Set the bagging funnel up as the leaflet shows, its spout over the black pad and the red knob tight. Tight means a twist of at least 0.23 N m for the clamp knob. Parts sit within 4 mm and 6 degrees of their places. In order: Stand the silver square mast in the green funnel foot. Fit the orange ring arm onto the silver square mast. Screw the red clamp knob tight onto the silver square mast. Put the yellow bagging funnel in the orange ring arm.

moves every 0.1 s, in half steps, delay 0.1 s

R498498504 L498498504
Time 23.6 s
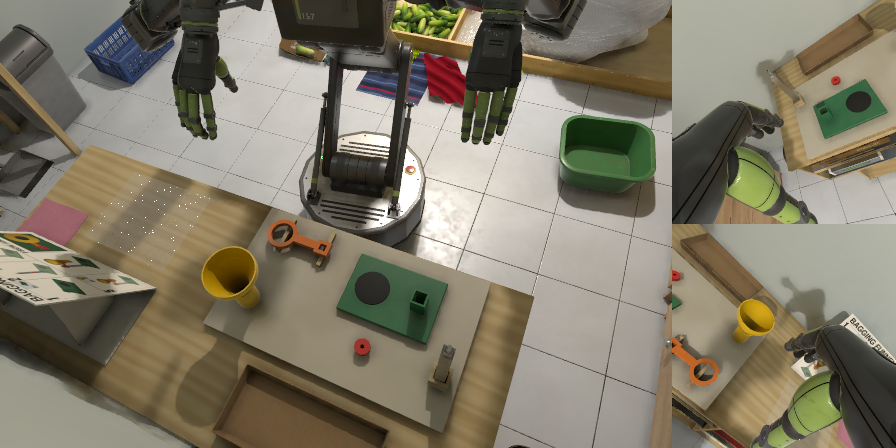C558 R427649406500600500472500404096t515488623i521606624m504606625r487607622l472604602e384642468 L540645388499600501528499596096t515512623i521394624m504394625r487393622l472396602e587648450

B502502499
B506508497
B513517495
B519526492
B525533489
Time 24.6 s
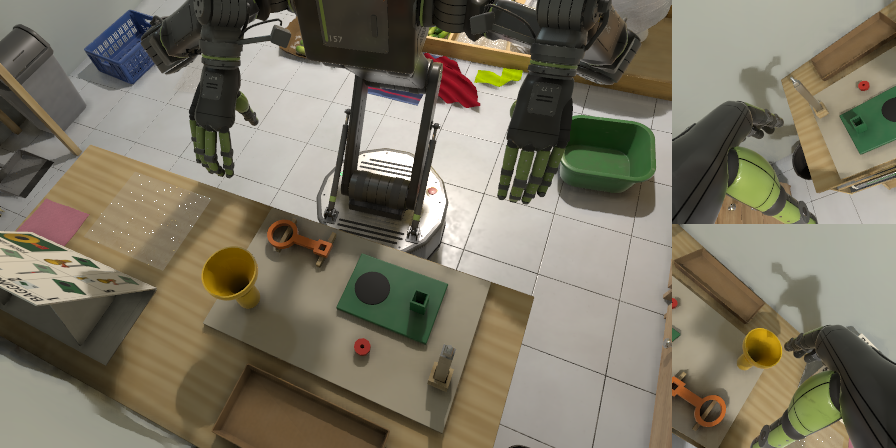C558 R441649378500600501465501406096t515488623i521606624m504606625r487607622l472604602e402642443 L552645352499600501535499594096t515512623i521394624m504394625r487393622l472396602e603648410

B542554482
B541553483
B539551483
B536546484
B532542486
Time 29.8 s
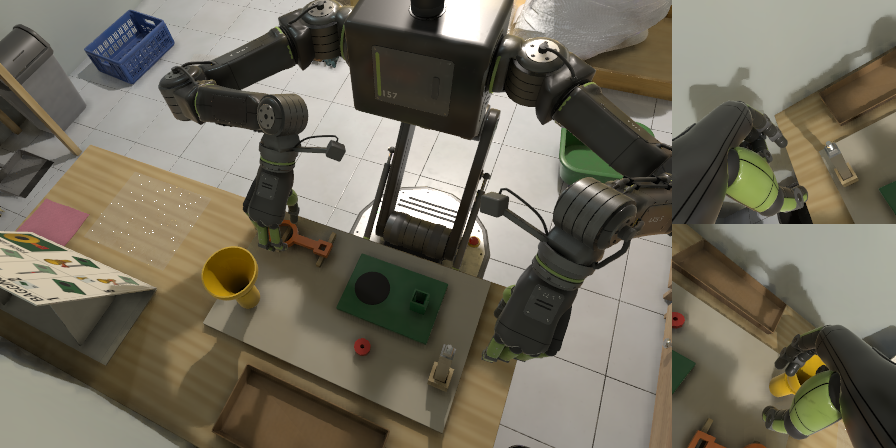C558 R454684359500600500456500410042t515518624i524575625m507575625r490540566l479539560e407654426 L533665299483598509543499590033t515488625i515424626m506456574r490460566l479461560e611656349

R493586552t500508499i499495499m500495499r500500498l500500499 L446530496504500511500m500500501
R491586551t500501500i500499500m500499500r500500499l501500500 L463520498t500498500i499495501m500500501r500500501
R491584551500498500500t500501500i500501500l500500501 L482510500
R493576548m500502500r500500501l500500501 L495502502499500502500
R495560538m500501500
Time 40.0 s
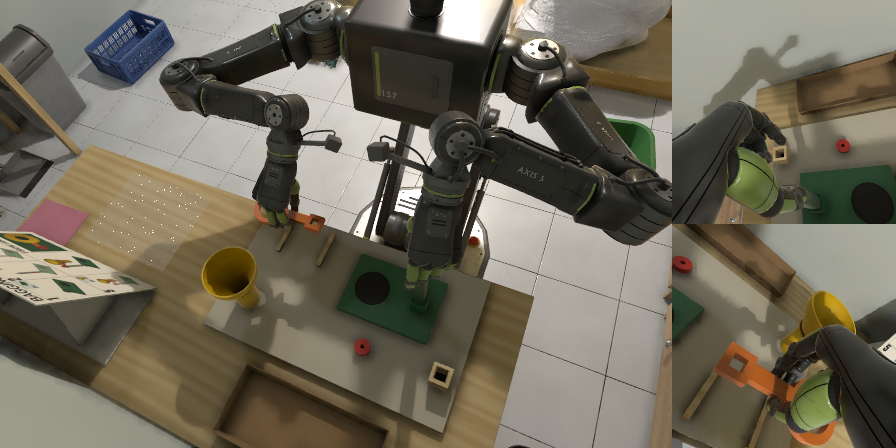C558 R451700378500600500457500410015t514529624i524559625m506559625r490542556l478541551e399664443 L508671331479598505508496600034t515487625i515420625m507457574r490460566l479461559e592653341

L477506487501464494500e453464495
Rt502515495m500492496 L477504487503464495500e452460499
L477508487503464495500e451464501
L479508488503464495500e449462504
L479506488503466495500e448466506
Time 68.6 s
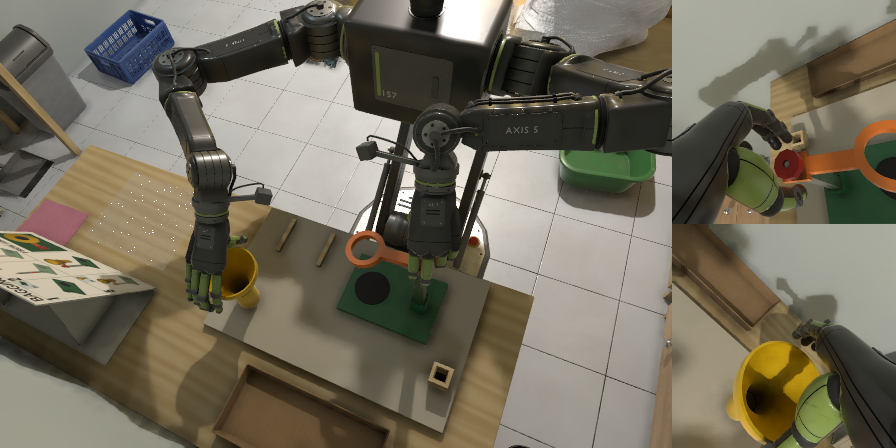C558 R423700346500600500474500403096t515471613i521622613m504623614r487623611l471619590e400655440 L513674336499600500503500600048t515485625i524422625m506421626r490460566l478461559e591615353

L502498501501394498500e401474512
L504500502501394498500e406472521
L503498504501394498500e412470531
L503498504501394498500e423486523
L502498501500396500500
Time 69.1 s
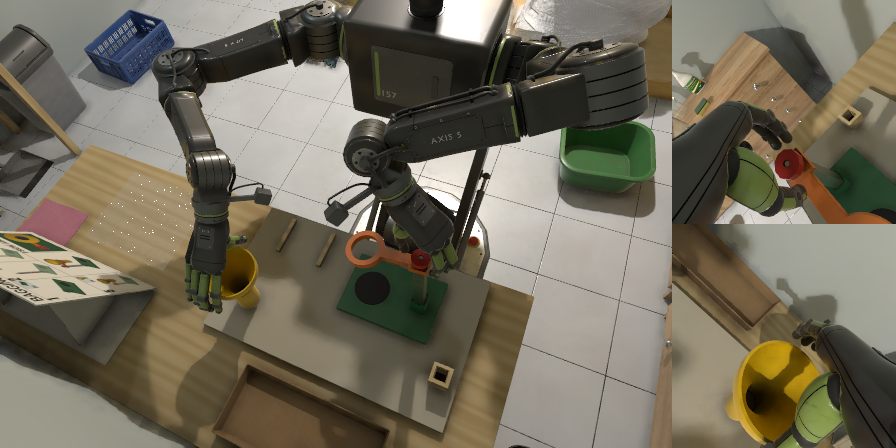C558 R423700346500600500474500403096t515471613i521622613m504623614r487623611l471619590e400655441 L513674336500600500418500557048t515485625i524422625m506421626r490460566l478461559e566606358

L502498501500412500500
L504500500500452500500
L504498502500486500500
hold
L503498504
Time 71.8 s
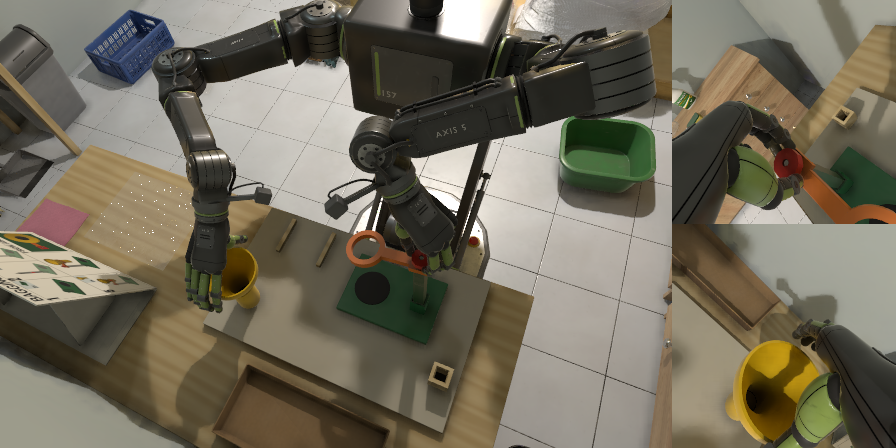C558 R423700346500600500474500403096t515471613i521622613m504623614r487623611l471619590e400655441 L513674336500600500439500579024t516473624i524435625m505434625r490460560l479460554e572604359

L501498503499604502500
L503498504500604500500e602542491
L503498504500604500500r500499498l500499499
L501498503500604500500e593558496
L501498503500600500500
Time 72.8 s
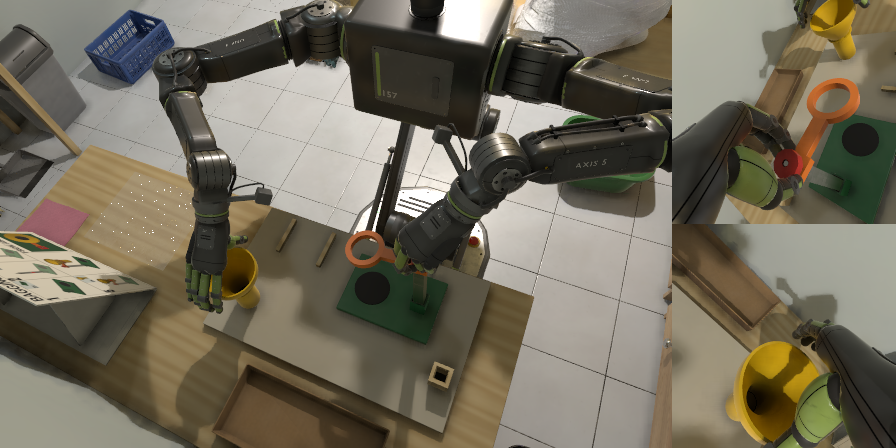C558 R423700346500600500474500403096t515471613i521622613m504623614r487623611l471619590e400655441 L514674336501600501593499537024t515473624i524435625m505434625r490458556l478458551e612628355

L502498501500596500500
L501498503500600500500
L501498503500604500500
L501498503500596500500
L498498504501560498500
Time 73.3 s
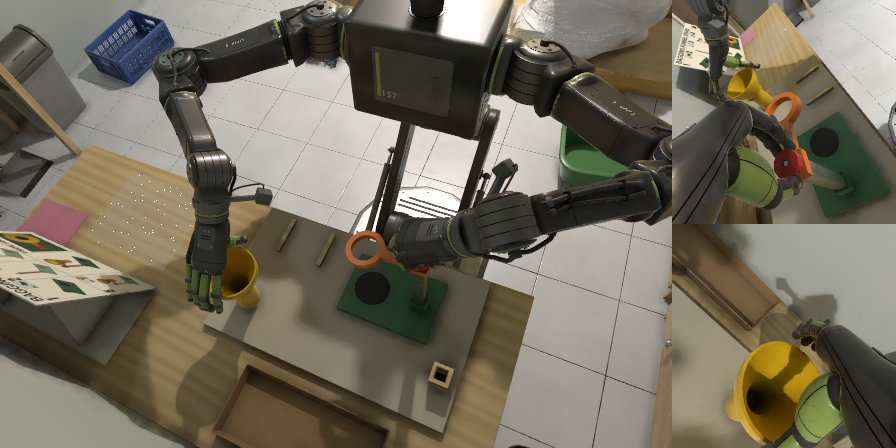C558 R423700346500600500474500403096t515471613i521622613m504623614r487623611l471619590e400655441 L514674335500600500587500451024t515473624i524435625m505434625r490458556l478458551e602642346

hold
hold
Lt500477493i499510497m500511496r500499500
L501498503500498500500t500489497i499505499m500505498
L499498502500490500500t500501500i500499500m500499500r500501500e507492503
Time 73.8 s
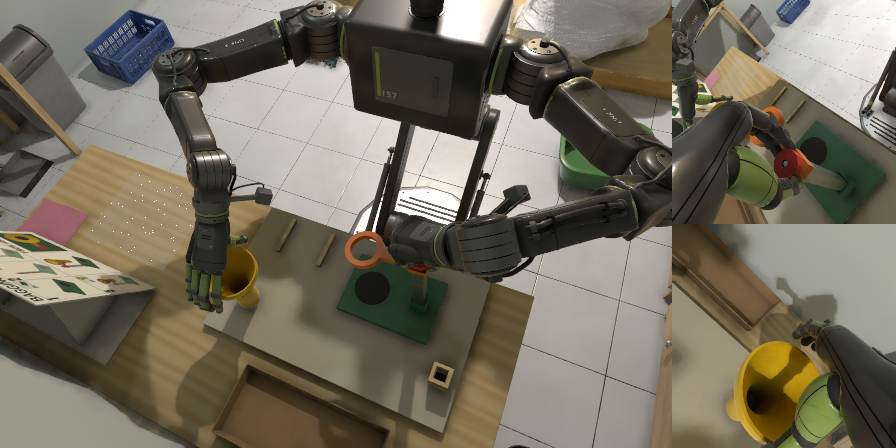C558 R423700346500600500474500403096t515471613i521622613m504623614r487623611l471619590e400655441 L514674336500600500572500431024t515474624i524435625m505434625r490457556l478458551e596643344

L499498502500454500500t500503500i500498500m500498500r500501500e538490514
L501498503498418499500t500504500i500496500m500496500
L503498504500402500500t501510500i500488500m500488500r500501502l500501502
L501498503499400502500i500488500m500488500r500501503l500501503e555470533
L498498504499402502500t500506500i500492500m501493500r500501507l501502506
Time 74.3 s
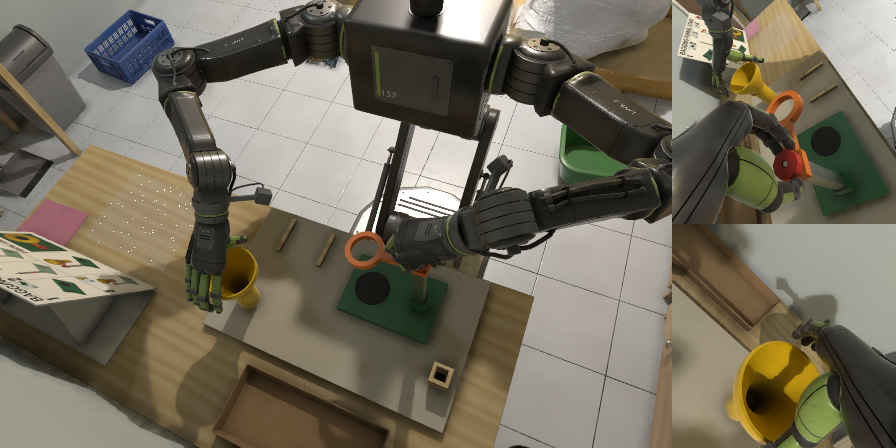C558 R423700346500600500474500403096t515471613i521622613m504623614r487623611l471619590e400654441 L513674336501600500597499474035t515479625i524430625m505428626r490458556l478459551e606641348

L498498504499406502500r500501506l501500504e522460524
L499498502499408502500l501500502
L499498502500408500500r500500502l500500502
L499498502502406501500r500500502
L502498501500400500500r500500502e444444497
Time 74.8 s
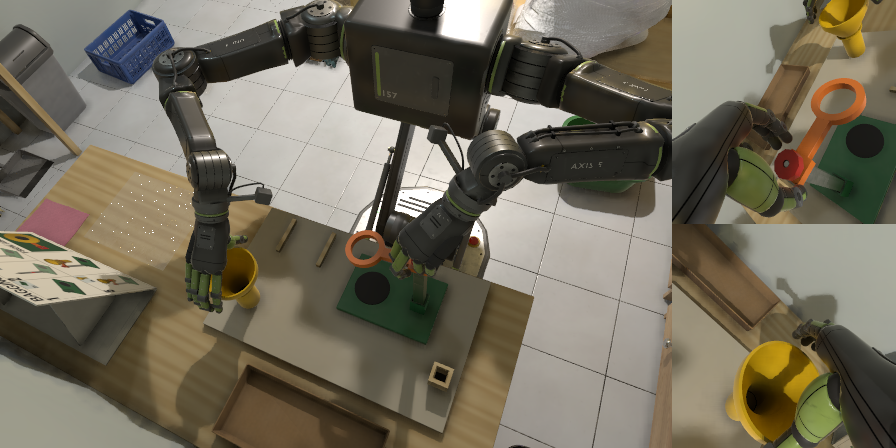C558 R423700346500600500474500403096t515471613i521622613m504623614r487623611l471619590e400655441 L513674336501600500582499557049t515485625i524422625m506421626r490460563l478460556e610630353

L502498501500396500500r500500502l500500502
L499496502498394499500e407440495
L499496502500394500500l501500501e395442501
L502498501501394498500e394446509
L502498501501394498500l501501501
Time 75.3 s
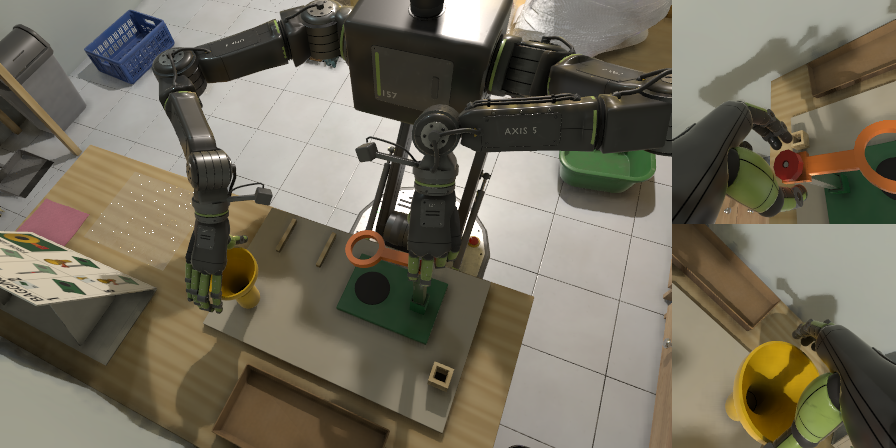C558 R423700346500600500474500403096t515471613i521622613m504623614r487623611l471619590e400655440 L513674336499600500502500600049t515485625i524422625m506421626r490460566l478460559e591615353

L502498501501392498500e397468515
L504500502501392498500e404466525
L503498504501394498500e412468531
L503498504501396498500
L502496501500396500500
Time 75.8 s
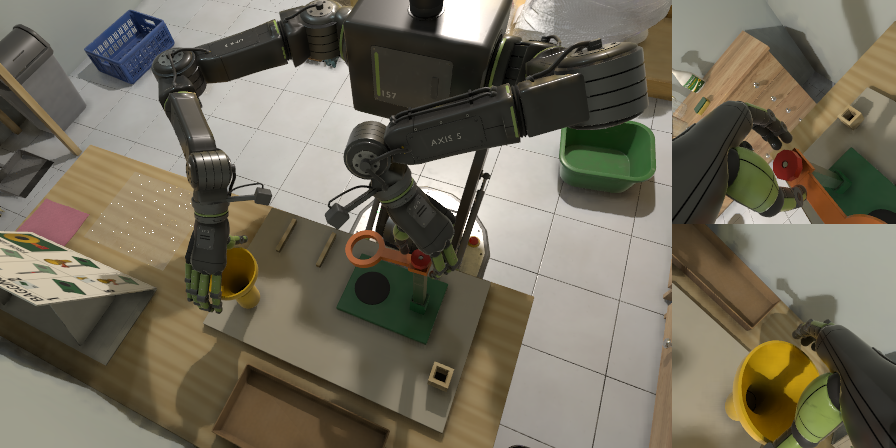C558 R423700346500600500474500403096t515471613i521622613m504623614r487623611l471619590e400655441 L513675335500600500418500557049t515485625i524422625m506421626r490460566l479461560e566606358

L504500500500412500500e460518496
L504500500500452500500
L504498502
hold
hold
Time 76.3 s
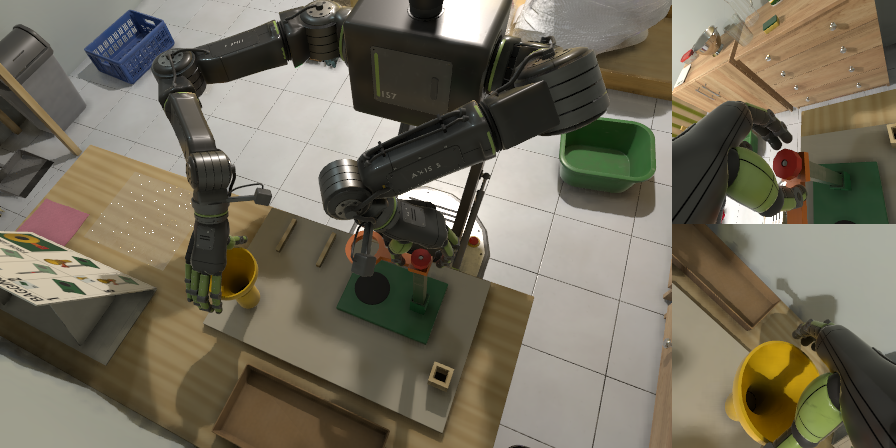C558 R423700346500600500474500403096t515471613i521622613m504623614r487623611l471619590e400655441 L513674335500600500400500499049t515485625i524422625m506421626r490460566l479461560e557608358

hold
L502500501t500496500i500504500m500504500
Lt500488500i500512500m500513500
L504500502500502500500t500488500i500512500
Lt500488500i500512500m500513500
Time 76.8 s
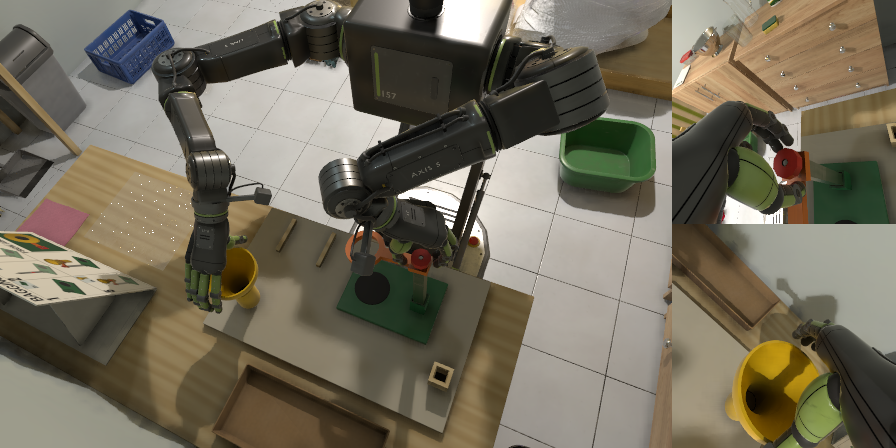C558 R423700346500600500474500403096t515471613i521622613m504623614r487623611l471619590e400655441 L513674336500600500400500500035t515479625i524429626m507429626r490460566l479461560e557608358

Lt500492500i500508500m500501499
Lt500495498i499501499m500505497l500500499
L502500501500502500500t501486496i499504498m499509496r500500497l500500497
L502500501500510500500t502478492i498509496m499513495l501500497
L502498501500544500500r500500497
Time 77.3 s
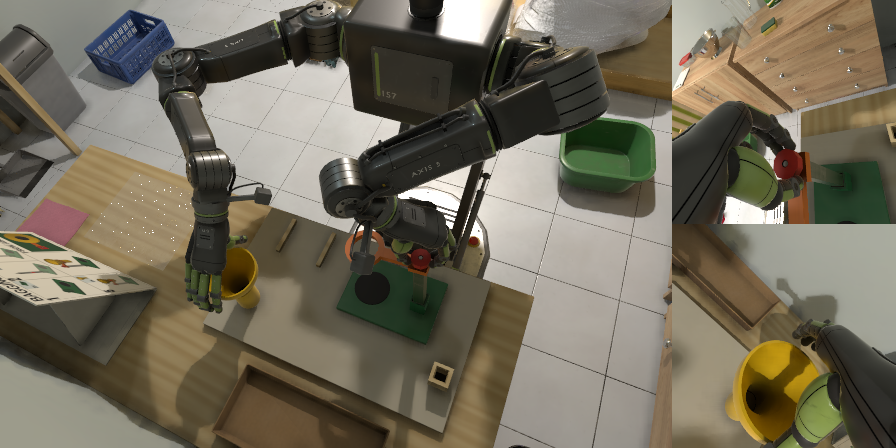C558 R423700346500600500474500403096t515471613i521622613m504623614r487623611l471619590e400655441 L513675336501600500400501502027t515475624i524434625m506431626r490460565l479461558e557608358

L502498501499582502500t501478493i499511497m500515495r500500497l501499497
L504498502501600503500m500512496e551482505
L504498502501604503500r500500497
L504498502500606500500i498511497r500500497l500500498
L501498503500606500500e583504493
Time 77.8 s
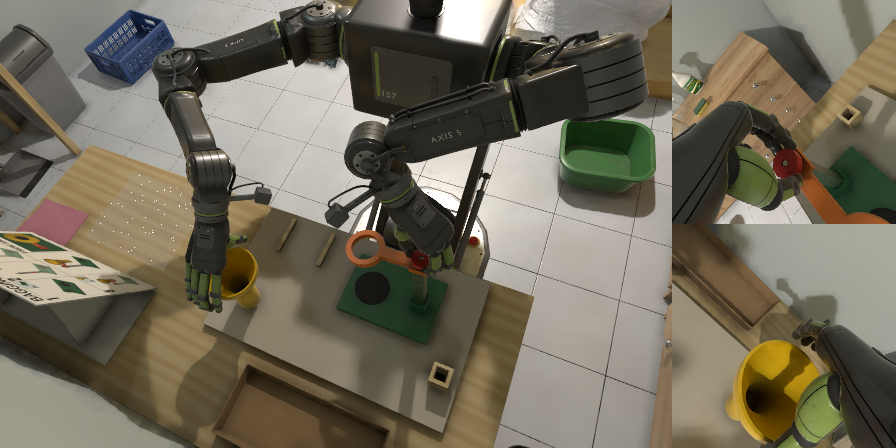C558 R423700346500600500474500403096t515471613i521622613m504623614r487623611l471619590e400655441 L513675336500600500431500573024t516473624i524435625m506433625r490460561l479460555e568605359

L501498503499604502500r500499497l500500498
L501498503499604502500e599526492
L503498504500604500500
L503498504500604500500r500499499l500499499
L501500503500602500500e594560494
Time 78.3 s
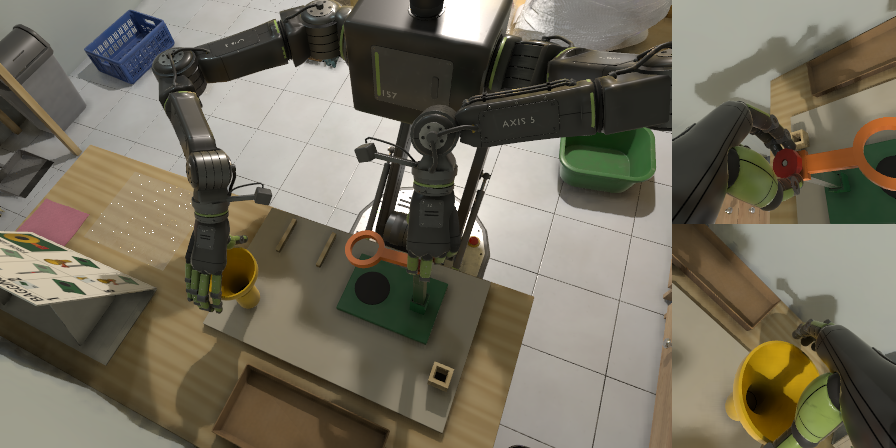C558 R423700346500600500474500403096t515471613i521622613m504623614r487623611l471619590e400655441 L513675336501600500522500598024t516473624i524435625m506433625r490459557l479460552e592610357

L502498501500600500500
L501498503500594500500t500478493r499499499l500499499
L501498503499590502500
L502498501500590500500
L500498500500590500500e506572474
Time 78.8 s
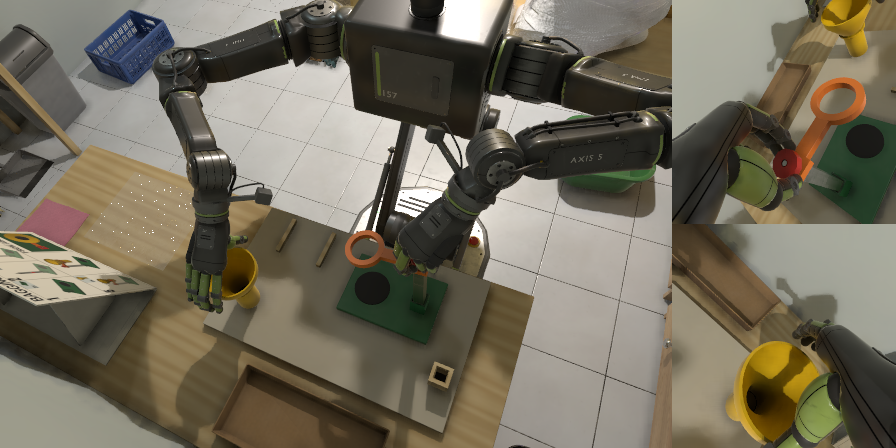C558 R423700346500600500474500403096t515471613i521622613m504623614r487623611l471619590e400655441 L513675336500600500589500545024t515473624i524435625m506433625r490458556l478458551e611626355

L500498500500592500500e484580464
L502498501500596500500
L501498503500600500500
L501498503500604500500
L501498503500596500500
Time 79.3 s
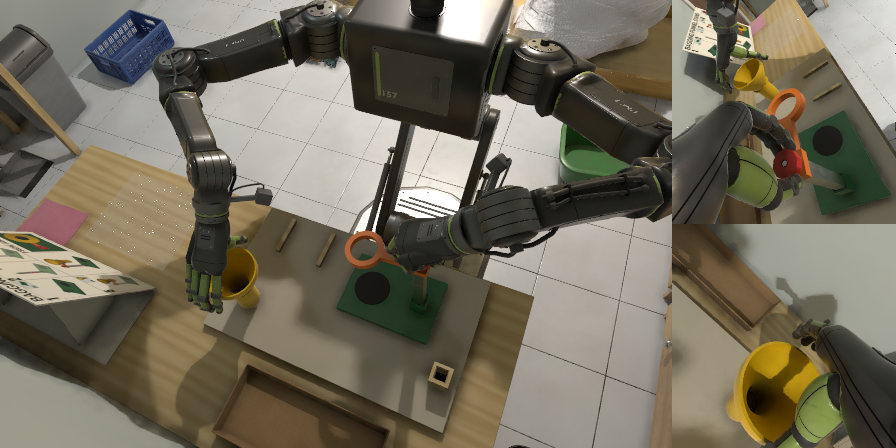C558 R423700346500600500474500403096t515471613i521622613m504623614r487623611l471619590e400655440 L513675335500600500592500461024t515473624i524435625m506433625r490458556l478458551e606641348

L500498504500560500500
L500498504500522500500e478494494
hold
hold
L499498502499498497500t500484496i499507498m500508498r500499500
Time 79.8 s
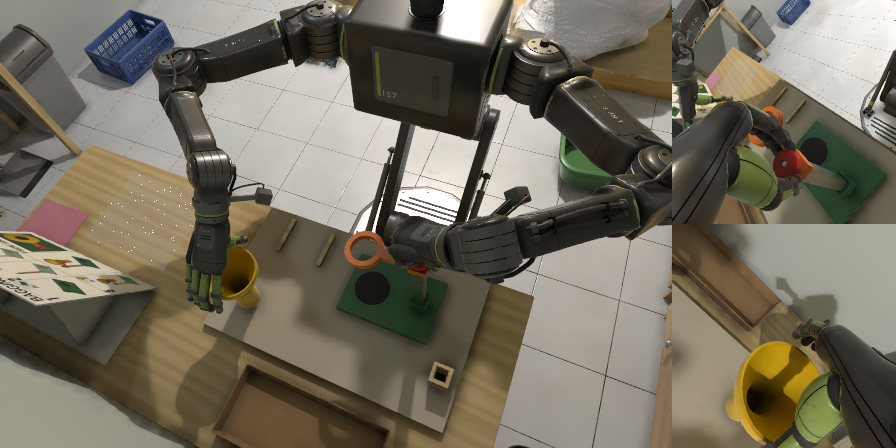C558 R423700346500600500474500403096t515471613i521622613m504623614r487623611l471619590e400654441 L514675336499600500572501430024t515473624i524436625m506433625r490458556l478458551e597643344

L497498501498490499500t500495499i500502499m500502499r500499500
L499498502498454499500t500501500i500499500m500499500r500501500
L501498503500416500500t500503500i500496500m500496500r500501500
L501498503499400502500t500504500i500493500m500494500e565480531
L501498503499400502500t501511500i500486500m500488500r500501502l500501501
